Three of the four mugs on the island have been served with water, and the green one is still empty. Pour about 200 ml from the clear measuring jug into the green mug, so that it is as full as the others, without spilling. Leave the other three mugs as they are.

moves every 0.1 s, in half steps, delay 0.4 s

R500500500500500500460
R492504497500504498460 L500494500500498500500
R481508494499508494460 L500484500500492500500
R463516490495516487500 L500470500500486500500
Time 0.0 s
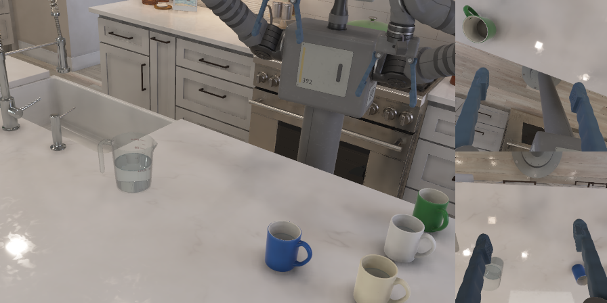C528 R544595617500600500592500461124e481561662 L612615556500600500408500539124e690578569

R447520487494524481460 L500456500500480500500
R433526483494530475460 L498446500500476500500e490458521
R426530478493534471460 L500438500500472500500e489446529
R420536478493536471469 L498434500500470500500e488440537
R416538477491538471500 L500432502500468500500e486444535
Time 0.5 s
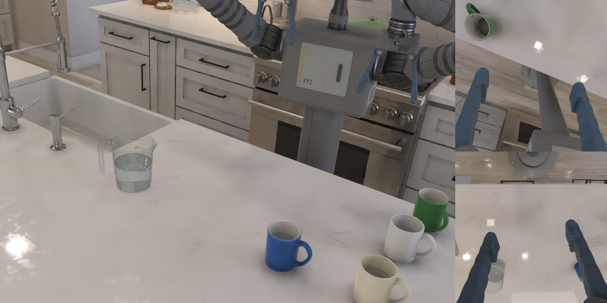C528 R540596615504600498590495456089e479564663 L612612556500600500406500534124e689577569

R414538475491538471500 L500436500500470500500
R412538475491538471500 L500442500500474500500
R410538475493538471500 L500452500498478500500
R410540475493538471500 L500464500500484500500
R410542473493538471500 L500476500500490500500
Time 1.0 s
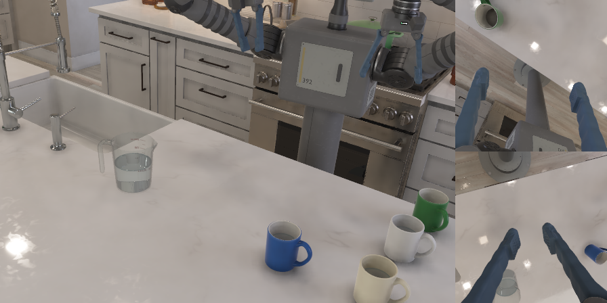C528 R524603611524597490573476436036e465580673 L612599556500600500401500514124e687567575

R410542473491538471500
R408542473491538471500
R408542473491540471500
R408542473491540471500
R410544473491538471500
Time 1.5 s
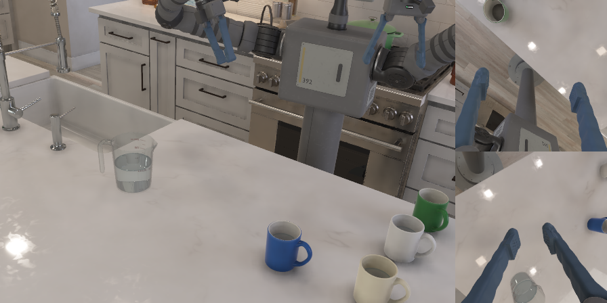C528 R505611605539589476545459421036e456596686 L612590556500600500400500500124e685561579

R410546473491538471500
R412546473491538471500
R412546473493538471500
R414546473493538471500
R414546473491538471500
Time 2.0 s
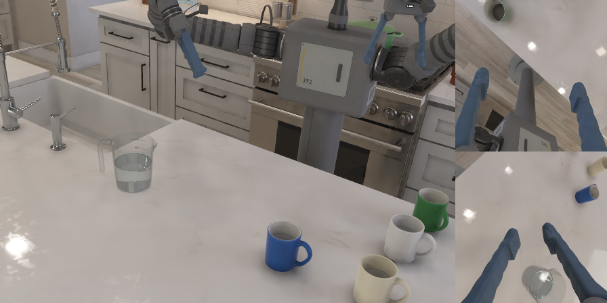C528 R486620599549577459512447416036e453609698 L612590556500600500400500500124e684560579

R416546473491540471500
R416546473491540471500
R420546474491540471500
R422546474491538471500
R424546474491538471500
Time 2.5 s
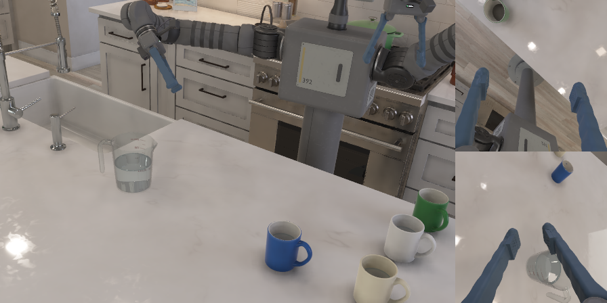C528 R466631593550562439474444421036e453618709 L612590556500600500400500500124e684560579

R426548474491538471500
R428548475493540471500
R432548475493540471500
R434546475491540471500
R438546478491540471500
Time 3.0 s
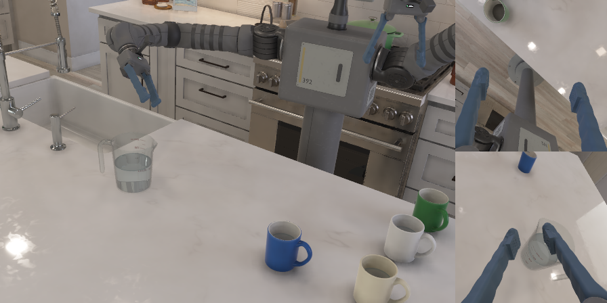C528 R452640587544549425445448434036e453622712 L612590556500600500400500500124e684560579

R442546478491538471500
R446546478491538471500
R450548479491538471500
R454548479493540471500
R460546480493540471500
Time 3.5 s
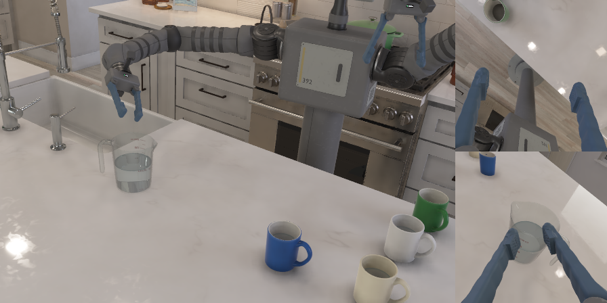C528 R438650582530536412419460456036e454626715 L612590556500600500400500500124e684560579

R464546480493540471500
R468546481491538469500
R472546483491536471500
R478544484492534475500
R483536486494528479500
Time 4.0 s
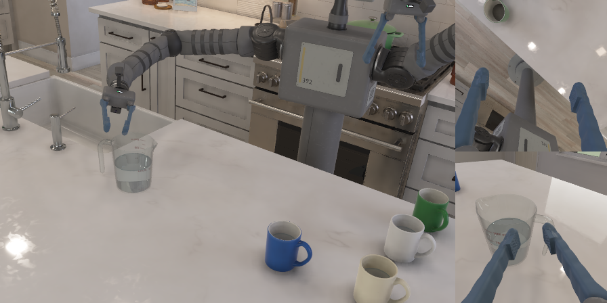C528 R428659577511527404404478482036e455631715 L612590556500600500400500500124e684560579

R489528489495522485500
R492520495497514490500
R496512498
hold
hold
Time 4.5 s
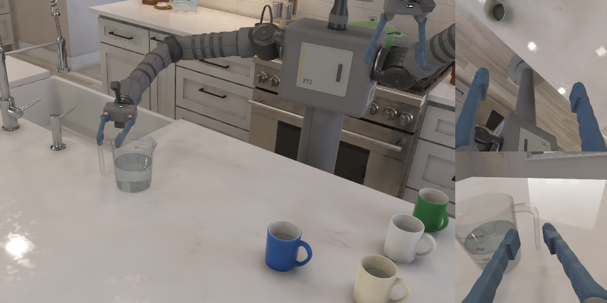C528 R423668574493521403400496506036e455637714 L612590556500600500400500500124e684560579

hold
R497502492
R494504479
R491508467
R490510457
R491512451
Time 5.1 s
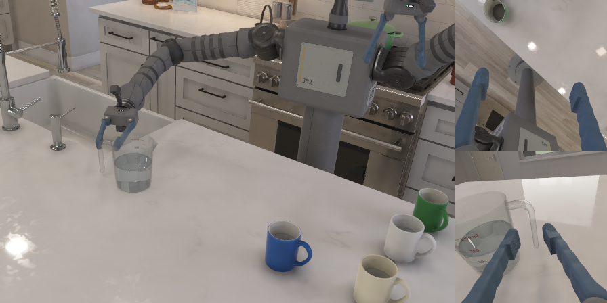C528 R422670573489521403401500511036e456639714 L612590556500600500400500500124e684560579

R491510447
R493510449
R495510453
R496508463
R497506474
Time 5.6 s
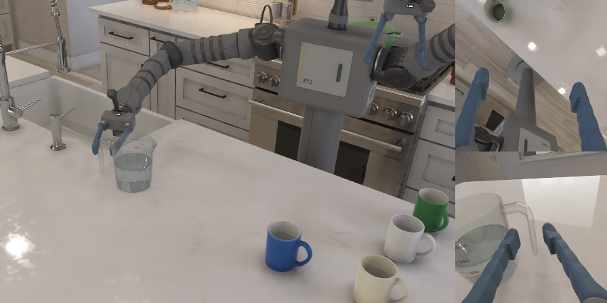C528 R421672567489520403401500511036e455641707 L612590556500600500400500500124e684560579

hold
R499500494
hold
R500502498500502500464
hold
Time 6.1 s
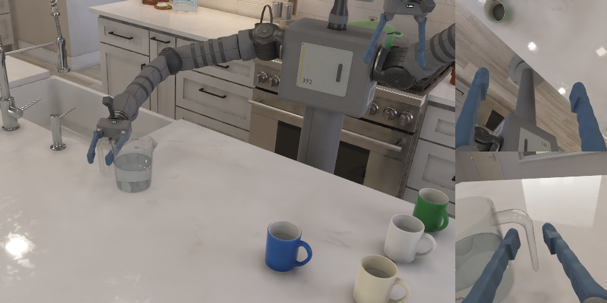C528 R420674557489521403401500511036e455643697 L612590556500600500400500500124e684560579

hold
R500500500
hold
hold
hold
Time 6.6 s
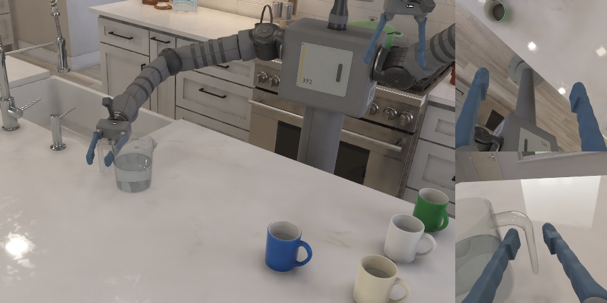C528 R420674556489520403401500512036e455643697 L612590556500600500400500500124e684560579

hold
hold
hold
R500500500500500500516
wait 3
R500500500
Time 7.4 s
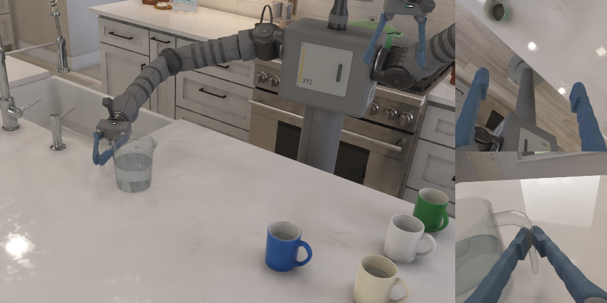C528 R419674556488521403401500512000e455643697 L612590556500600500400500500124e684560579

hold
R502500504
R501500508
R501500510500500500478
hold
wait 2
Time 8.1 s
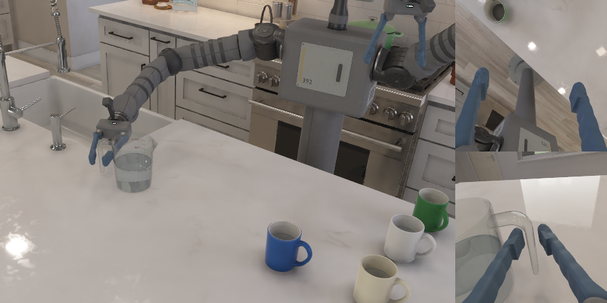C528 R420674557489521403401500512022e455643697 L612590556500600500400500500124e684560579

hold
hold
hold
hold
R500496500500500496500
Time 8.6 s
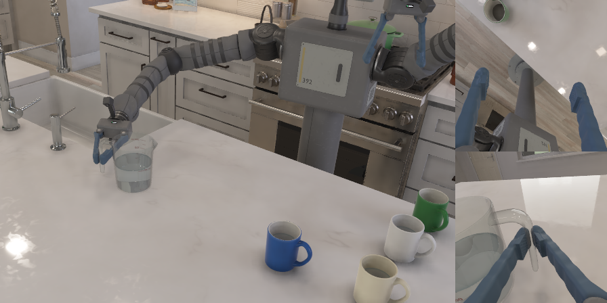C528 R420674558489521403401500512002e455643698 L612590556500600500400500500124e684560579

R500492500499500490500
R502484500498500484500e494478499
R500474502498500482500e494472501
R500462502497500486500e492466503
R500454500497500486500
R502452500
R500458502499500490500
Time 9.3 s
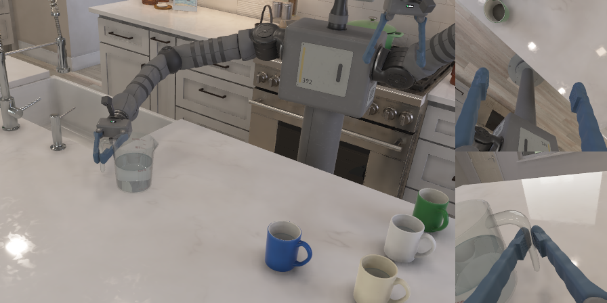C528 R420673558490521403401506512001e455642698 L612590556500600500400500500124e684560579

R500472502
hold
R502494500
R502494500499500494500
hold
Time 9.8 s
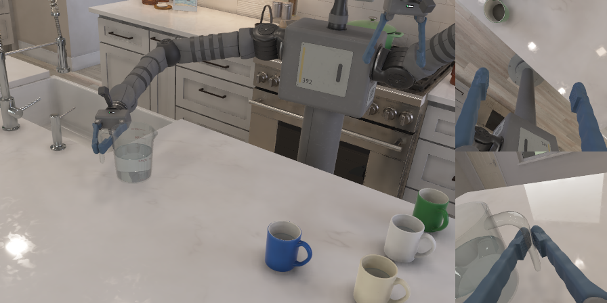C528 R420665558491521403401511512001e454635699 L612590556500600500400500500124e684560579

R500496500
R506498499
R519498496
R541498490501498494500
R562496484
R587496479500496496500
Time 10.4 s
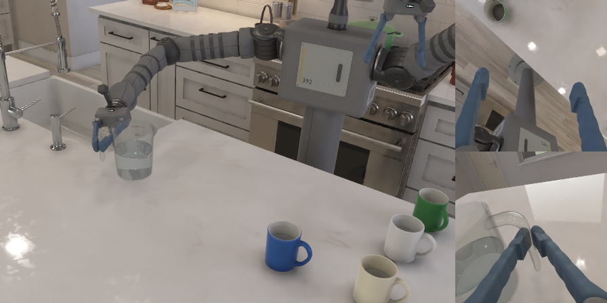C528 R420664558491520403401512512001e453634699 L612590556500600500400500500124e684560579

R607498475500494496500
R619498472
R628498471500492496500
R630498469
R630498469501492494500
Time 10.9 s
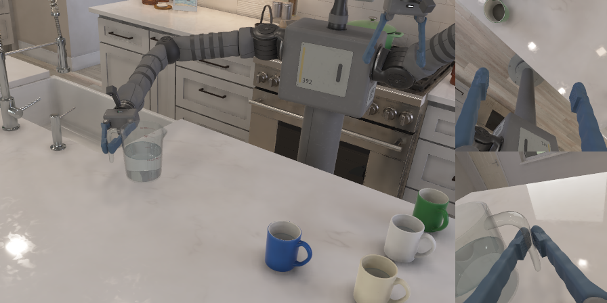C528 R429664555492521403401512511001e453633699 L612590556500600500400500500124e684560579

R628496469
R630496469499492494500
R630498469
R630498469501494494500
R628498469501494494500
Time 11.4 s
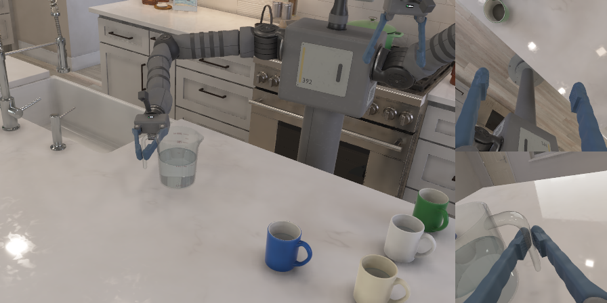C528 R455664549495521402401511507001e453630694 L612590556500600500400500500124e684560579

R628496469500494496500
R630498469500494496500
R630498469501494494500
R630498469501494494500
R630498471501494494500
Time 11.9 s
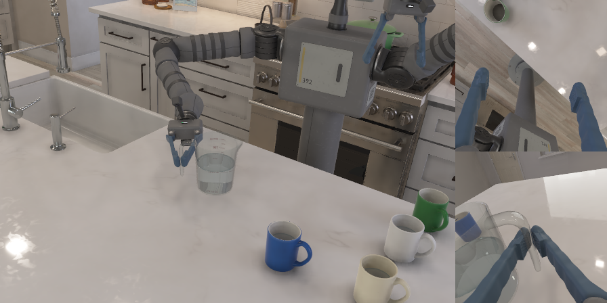C528 R482664543499521402401512503001e454630682 L612590556500600500400500500124e684560579

R630498471501494494500
R630496469499494494500
R630496469499494494500
R628496469500494496500
R630498469500494496500
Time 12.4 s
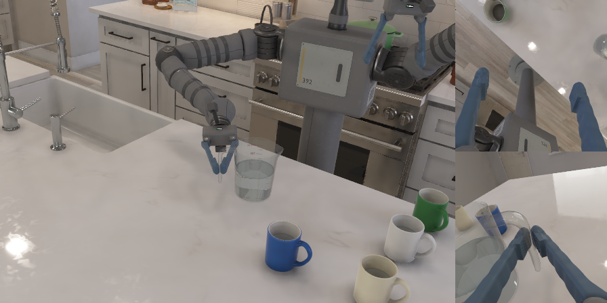C528 R509664536503521402401511500001e459633666 L612590556500600500400500500124e684560579

R630496469501494494500
R630496469501494494500
R628496471501494494500
R628496471
R628498471501494494500
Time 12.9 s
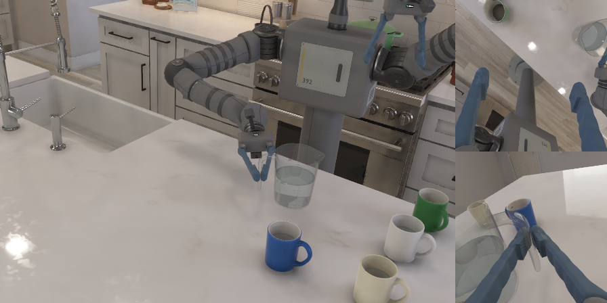C528 R536664530506521402401511496001e469638647 L612590556500600500400500500124e684560579

R630496471498494496500
R630494471500494498500
R623486474500494504500e597494433
R612472481498496516500e593476437
R594460489497496526500e580460446
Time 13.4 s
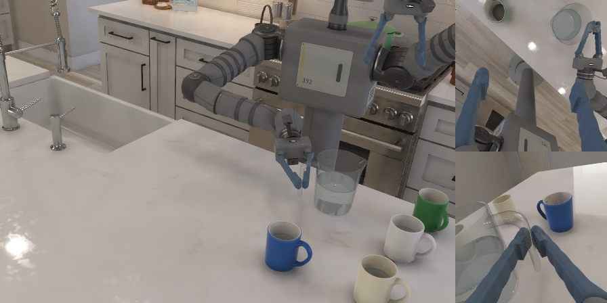C528 R563664523510521403401511493001e486643630 L612590556500600500400500500124e684560579

R570452499497498534500e567454457
R550452503497498534500e552454467
R536456504497498530500e541458474
R528462503498498524500e532466481
R520472502498500516500e525476487
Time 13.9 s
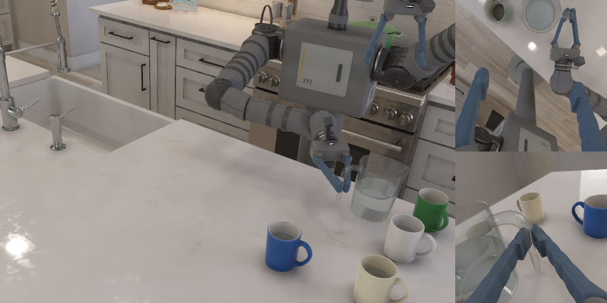C528 R588661518511521403401501489001e505641617 L612590556500600500400500500124e684560579

R512480503499500510500e517486492
R506488503e509494495
Re504498498
hold
hold
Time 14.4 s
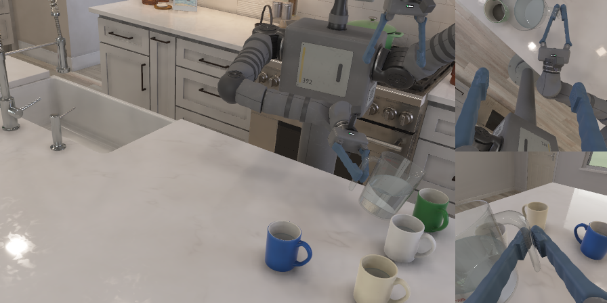C528 R596653518506520402403477489001e514632611 L612590556500600500400500500124e684560579

hold
R506490499502494504500
R514482499503490512500
R524474500502490522500
R532470503501496526500
R536470504499498530500
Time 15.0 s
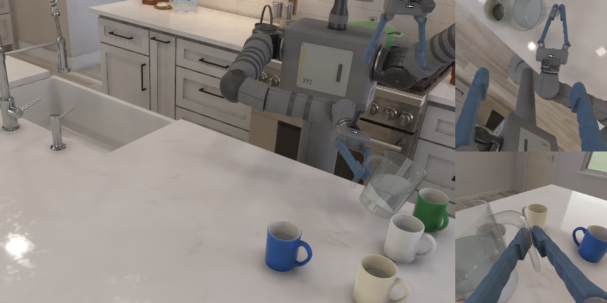C528 R597652519505520402404474489001e515631611 L612590556500600500400500500124e684560579

R536472504497500530500
R530474503497500530500
R526478503497500530500
R522480502497500528500
R518484504498500524500
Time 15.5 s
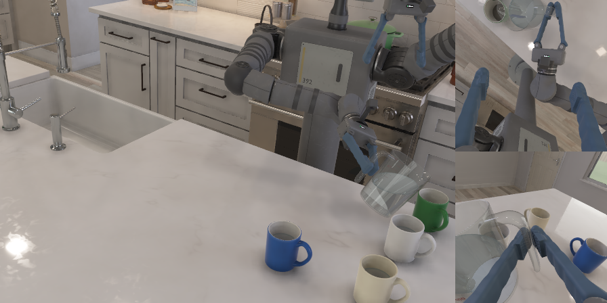C528 R601648519506522403411457485001e519624609 L612590556500600500400500500124e684560579

R516482504498500520500
R512484501498500516500
R512484501499500512500
R508486501499500508500
R506490503499500506500
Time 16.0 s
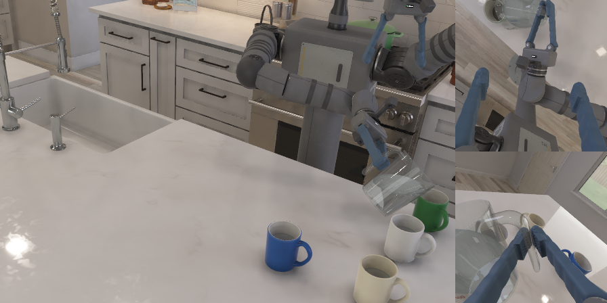C528 R607643519501520402423437487001e527617607 L612590556500600500400500500124e684560579

hold
R502494500
R502494500500500500500
hold
R502496500500500502500
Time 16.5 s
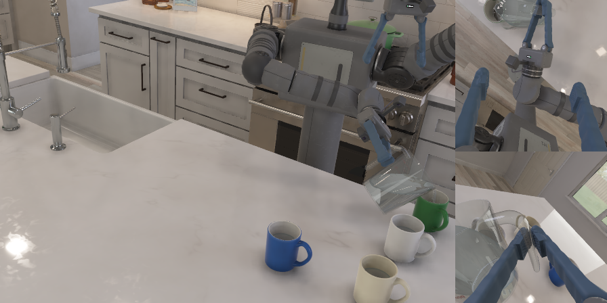C528 R609641519499519402430429487001e531614606 L612590556500600500400500500124e684560579

R502496500
R502494500
R502494502500500500500
R502494502
R502496502500500502500
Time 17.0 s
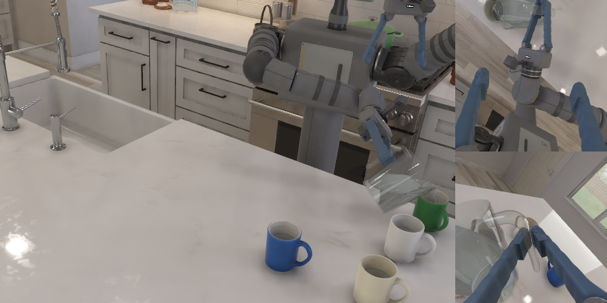C528 R609640519499518402432428488001e531614606 L612590556500600500400500500124e684560579

R502496500
R502496500
R502494500500500500500
hold
R502494500500500500500
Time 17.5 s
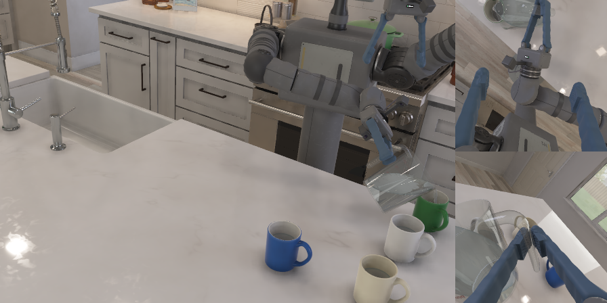C528 R610640520498518402433427488001e532613606 L612590556500600500400500500124e684560579

R502496500500500500500
R502496500500500502500
R502496502
R502496502
R502496502502500500500
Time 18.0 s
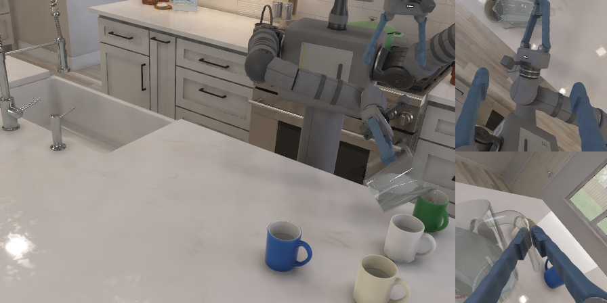C528 R610639519498518402434425488001e533613606 L612590556500600500400500500124e684560579

R504494500
R504494500500500502500
hold
R502496502
R502496500500500500500
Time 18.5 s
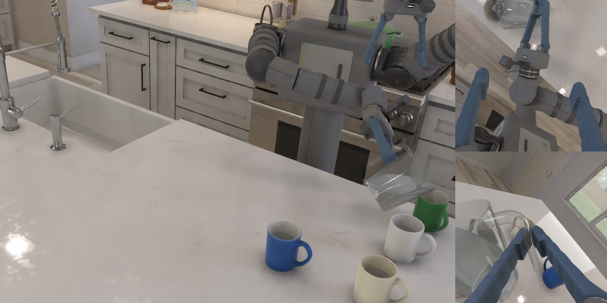C528 R611639520498518402436424488001e533612606 L612590556500600500400500500124e684560579

hold
R502496500500500500500
R502496502500500502500
R502494502
hold
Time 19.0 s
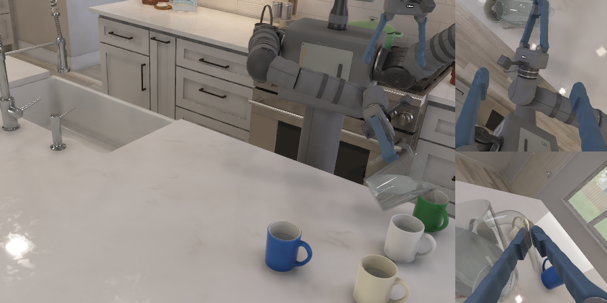C528 R611639520497517402437423488001e534612606 L612590556500600500400500500124e684560579

R502496500500500500500
R502496500
R502496500500500502500
R502494500
hold
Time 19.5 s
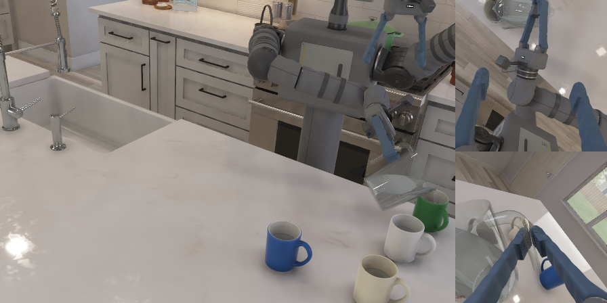C528 R612638520497517402439422488001e535611606 L612590556500600500400500500124e684560579

R502496500500500500500
R502496500
R502496500500500502500
R502496500
R502496502500500502500
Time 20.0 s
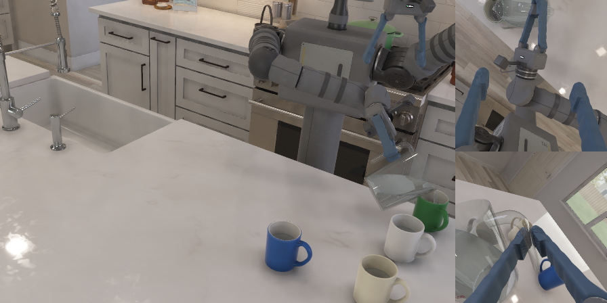C528 R612638520497517402440421488001e535611606 L612590556500600500400500500124e684560579

R502496502
R502496502
R502496500500500502500
R504494500
R502496500
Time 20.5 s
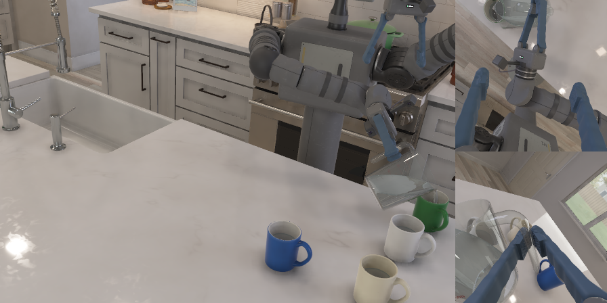C528 R612637520496517401441420489001e536610606 L612590556500600500400500500124e684560579

R496504500501500492500
R486514499502500482500
R476526498503500472500
R468534499504500464500
R468534499504500458500
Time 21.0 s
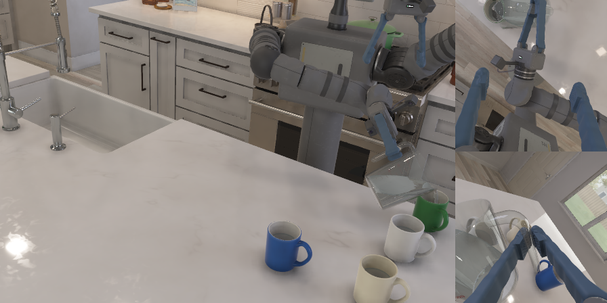C528 R613637520496516401442419489001e537610606 L612590556500600500400500500124e684560579

R468530499504500456500
R468526497505500454500
R466526497505500454500
R462526496504500456500
R460528498504500458500
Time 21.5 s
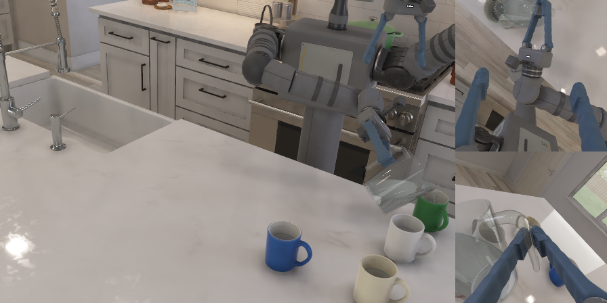C528 R608642519500519402428432487001e530615606 L612590556500600500400500500124e684560579

R458528498504500460500
R460530496504500462500
R460534496504500462500
R462536496504500460500
R462538496504500460500
